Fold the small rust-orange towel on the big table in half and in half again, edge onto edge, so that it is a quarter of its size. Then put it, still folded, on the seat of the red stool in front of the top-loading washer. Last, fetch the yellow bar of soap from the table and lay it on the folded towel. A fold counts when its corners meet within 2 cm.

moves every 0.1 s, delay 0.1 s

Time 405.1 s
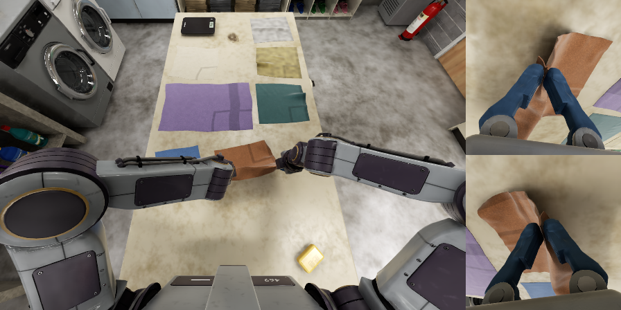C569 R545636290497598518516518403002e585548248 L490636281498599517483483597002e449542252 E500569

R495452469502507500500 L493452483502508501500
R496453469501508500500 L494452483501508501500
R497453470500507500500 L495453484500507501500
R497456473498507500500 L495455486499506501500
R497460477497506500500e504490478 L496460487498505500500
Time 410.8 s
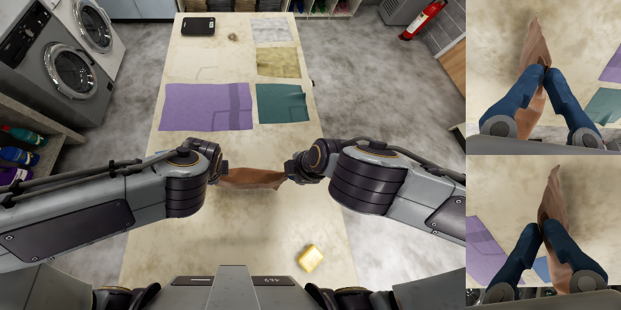C569 R542612280500600509501509400002e584540240 L486613280500600509500491600001e442535244 E500569

R501531531494500500500 L500531531494500500500
R500531531495500500500 L499531532495500500500
R500531531496500500500 L500530532496500500500
R500530532496500500500 L500530532496500499500
R500530533497500500500 L500529532497500499500
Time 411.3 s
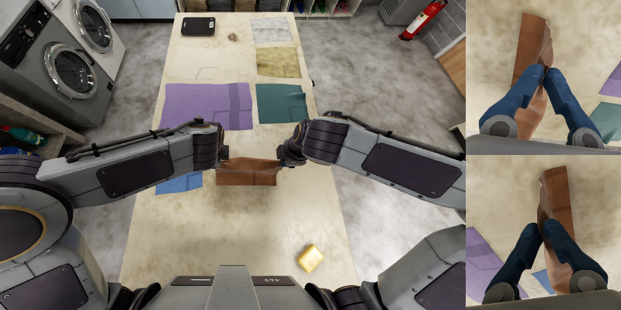C569 R542625293500600501500501400002e576547252 L486625292499600501500499600001e449544254 E500569

R500528533497500500500 L499529533497500499500
R500528532498500500500 L499527532498500500500
R500525529 L500525530498500500500
R500523526499500500500 L500522527
R499518522499500500500 L500519523499500500500
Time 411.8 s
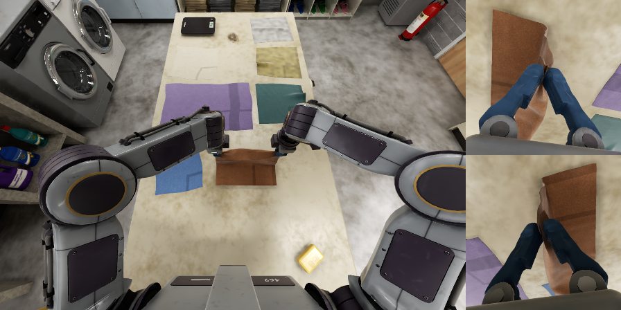C569 R542637307500600496501496400002e567556261 L486637306500600495500505600001e456556261 E500569

R500515518 L500515518
R500509512 L500510511
R500505506
hold
L500500501
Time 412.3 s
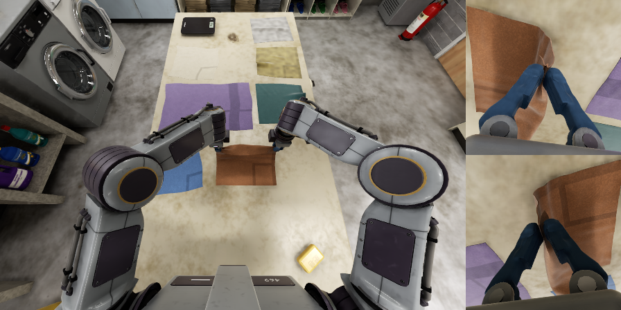C569 R542641311500600495500495400002e563560264 L486641311500600495500505600001e459561264 E500569

hold
hold
hold
hold
hold
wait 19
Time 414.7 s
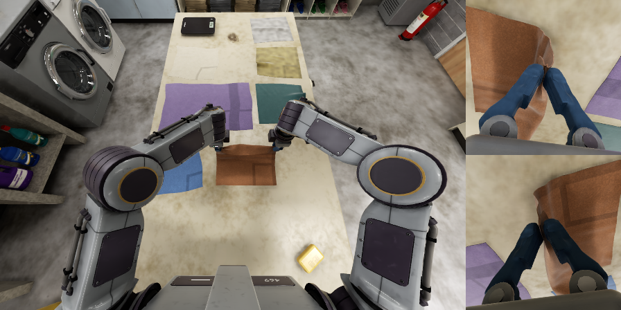C569 R542641311500600495500495400002e563560264 L486641311500600495500505600001e459561264 E500569

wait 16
R500503492 L500502493
R501506484499501500500 L501505485
R501510474e520499496 L501509476
R501514469 L501513471
R500518467 L501517469e484498502
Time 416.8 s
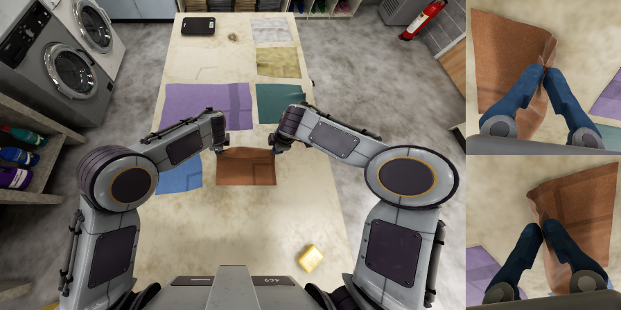C569 R542643306500600495500495400002e568559263 L486643306500600495500505600001e456558263 E500569

R500522467 L501521469e485501503
R500524470 L500524470
R500526472 L500526472
R500525477 L500526476
R500524481 L500524481
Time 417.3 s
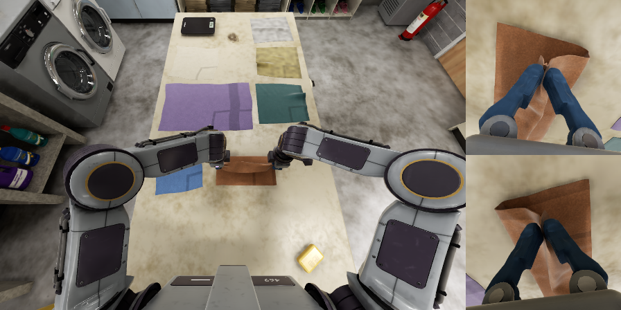C569 R542653293500600495500495400002e574562263 L487653294500600495500505600001e451560265 E500569

R500520486 L500520486
R500516489 L500516489
R500510493 L500510493
hold
hold
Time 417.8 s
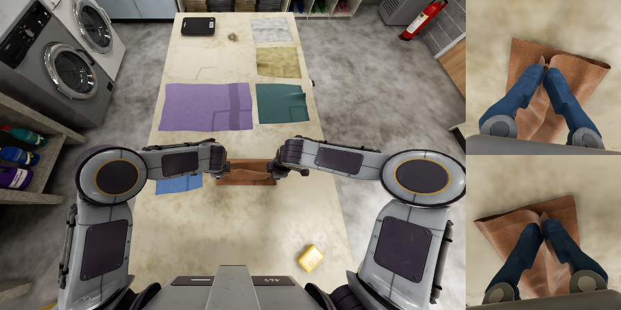C569 R542660288500600494500494400002e576565264 L487660289500600495500505600001e451563266 E500569

hold
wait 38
R500500501499500500500 L500500501499500500500
R500497505497500500500 L500497505497500500500
R500494510495500500500 L500494509495500500500
R500490516492500500500 L499490514492500500500
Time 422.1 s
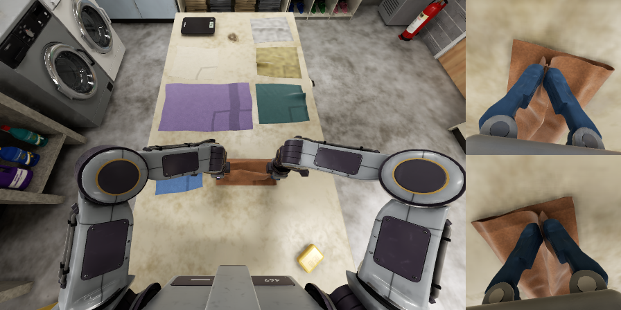C569 R542660289500600493500493400002e574565264 L487659289500600493500507600001e452563266 E500569

R500490519490500500500 L499490517490501500500
R499496514487500500500 L499496512487501500500
R499504506486500500500 L500504505485500499500
R500510498486500500500 L500510498486500499500
R500511496489500500500 L500511495489500500500
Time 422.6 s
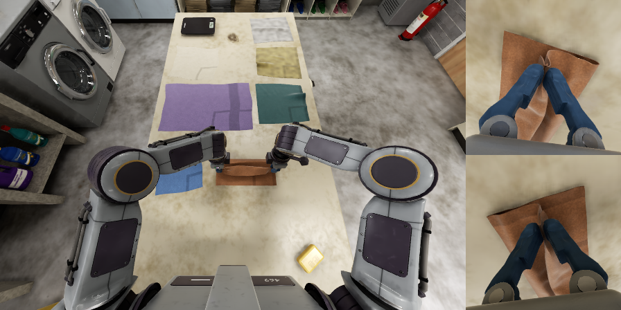C569 R542658294500597475500475403002e566568267 L486658294500597475501525597001e456568267 E500569

R500508496 L500508496493500500500
hold
R500501499499500500500
hold
hold
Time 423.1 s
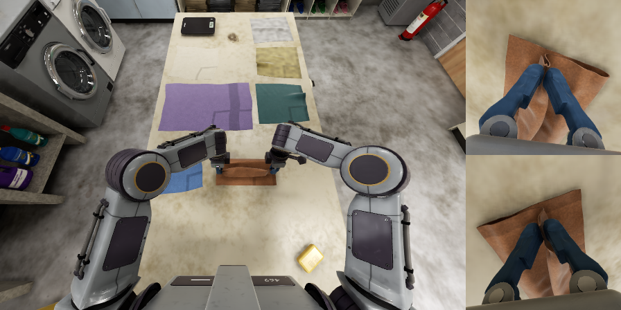C569 R542660293500595469500469405002e564570268 L486660293500595469501531595001e457571268 E500569

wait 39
R500494505503500500500 L500494505503500500500
R500487510506500500500 L500487511506500500500
R500479516510500500500 L500479517510500500500
R500474519512500499500 L500474521513500500500
R499473523513500499500e506484493 L500473524513500500500
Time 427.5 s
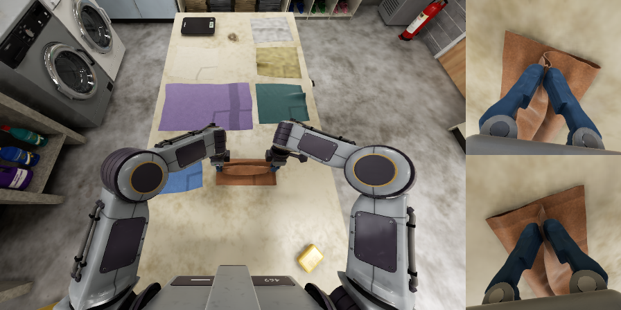C569 R542656296500597476500476403002e565566266 L486656296500597476501524597001e456567266 E500569

R499474525512500500500 L499474527512500500500
R500479527510500500500 L500478528510500500500
R500482526508500500500 L500482526509500501500
R500487522507500500500 L500486522507500501500
R500490517 L500490517505500500500
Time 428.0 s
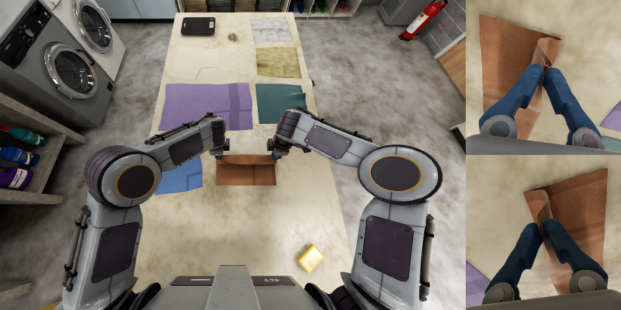C569 R542647306500600490499490400002e565562265 L486647307500600491501509600001e458562264 E500569

R500497508 L500497508
R500504499500500500500 L500505498500500500500
R500512490498500500500 L500512489498500500500
R500516484497500500500 L500515485496500500500
R500516483496500500500 L500516483496500500500
